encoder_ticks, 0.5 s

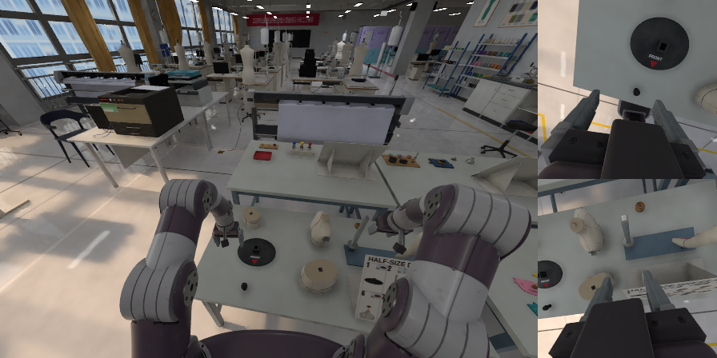R joints 35 22 14 101 24 25 -48, 472 -423 371, 37 -5 -93, -12 -99 0, 56. L joints 0 36 20 92 0 32 1, 482 184 255, -1 0 -100, 0 -100 0, 94. Torso joints 780. Base. Camera 37 0 969, 79 2 -62, 3 -100 0
2441,2299,2213,3196,2323,2328,1500,56,2043,2453,2278,3099,2046,2411,2054,94,780,0,0,2048

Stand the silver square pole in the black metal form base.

2442,2298,2215,3197,2330,2327,1493,56,2042,2453,2278,3098,2046,2411,2055,94,780,19,-4,2035
